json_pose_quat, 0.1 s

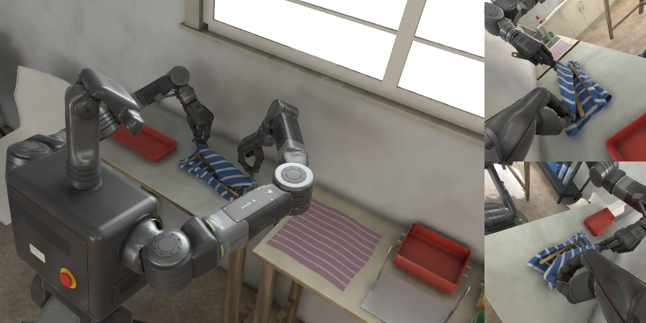R 582 -83 864, 5 -18 -98, -33 92 -19, 2, tips 16 35 124, 25 51 124, 8 54 125, -10 44 56, -22 41 51. L 619 166 835, 0 -6 -100, 10 99 -6, 0, tips 13 -45 124, 25 -51 126, 7 -55 127, -10 -43 56, -22 -42 51. Base. Camera -319 -608 1757, 65 41 -64, 58 -81 7
{"right": {"position": [0.582, -0.083, 0.864], "rotation": [0.009, -0.170, 0.981, -0.094], "gripper": 0.002, "thumb": [0.016, 0.035, 0.124], "index": [0.025, 0.051, 0.124], "middle": [0.008, 0.054, 0.125], "ring": [-0.010, 0.044, 0.056], "little": [-0.022, 0.041, 0.051]}, "left": {"position": [0.619, 0.166, 0.835], "rotation": [0.002, 0.049, 0.998, -0.031], "gripper": 0.000, "thumb": [0.013, -0.045, 0.124], "index": [0.025, -0.051, 0.126], "middle": [0.007, -0.055, 0.127], "ring": [-0.010, -0.043, 0.056], "little": [-0.022, -0.042, 0.051]}, "base": [0.000, 0.000, 0.000]}

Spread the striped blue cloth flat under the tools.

{"right": {"position": [0.583, -0.085, 0.863], "rotation": [0.005, -0.156, 0.982, -0.109], "gripper": 0.000, "thumb": [0.020, 0.074, 0.103], "index": [0.020, 0.038, 0.118], "middle": [0.004, 0.037, 0.115], "ring": [-0.011, 0.044, 0.055], "little": [-0.021, 0.041, 0.051]}, "left": {"position": [0.619, 0.167, 0.835], "rotation": [0.002, 0.049, 0.998, -0.030], "thumb": [0.020, -0.083, 0.101], "index": [0.017, -0.028, 0.114], "middle": [0.004, -0.030, 0.112], "ring": [-0.010, -0.042, 0.056]}}
